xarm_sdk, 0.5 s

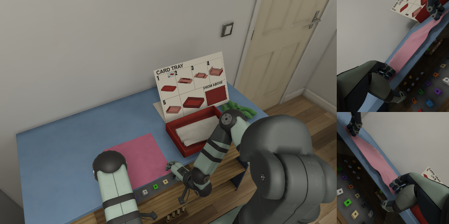R 458 -62 -1, 45 10 -89, 87 18 46, 39, tips 13 14 104, 18 65 105, 4 67 105, -11 65 102. L 451 152 -3, 46 -4 -89, -89 7 -46, 52, tips 12 -7 104, 17 -72 106, 3 -73 105, -11 -71 102. Base. Camera 8 190 911, 63 -33 -71, -46 -89 0
right.set_servo_cartesian([457.7, -62.4, -0.6, 152.6, -0.1, 101.8])
right.set_gripper_position(415)
right.move_thumb(12.8, 13.9, 104.2)
right.move_index(17.7, 65.1, 105.4)
right.move_middle(3.8, 66.6, 105.3)
right.move_ring(-10.8, 65.3, 102.4)
left.set_servo_cartesian([451.1, 151.6, -3.4, -152.7, -0.1, -94.6])
left.set_gripper_position(553)
left.move_thumb(12.1, -7.1, 104.2)
left.move_index(17.5, -71.9, 105.5)
left.move_middle(3.2, -72.5, 105.4)
left.move_ring(-10.8, -71.0, 102.4)
base.move(0.0, 0.0, 0.0)

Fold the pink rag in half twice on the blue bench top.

right.set_servo_cartesian([452.7, -62.4, -2.6, 153.1, -0.1, 101.9])
right.set_gripper_position(377)
right.move_thumb(13.1, 13.5, 104.2)
right.move_index(17.7, 64.0, 105.4)
right.move_middle(3.6, 60.2, 104.2)
right.move_ring(-10.9, 65.1, 102.4)
left.set_servo_cartesian([443.0, 151.6, -5.0, -153.1, -0.1, -94.5])
left.set_gripper_position(511)
left.move_thumb(12.2, -7.0, 104.1)
left.move_index(17.6, -69.4, 104.4)
left.move_middle(3.7, -67.3, 104.4)
left.move_ring(-10.7, -70.3, 102.4)
base.move(-0.2, 0.0, 0.0)
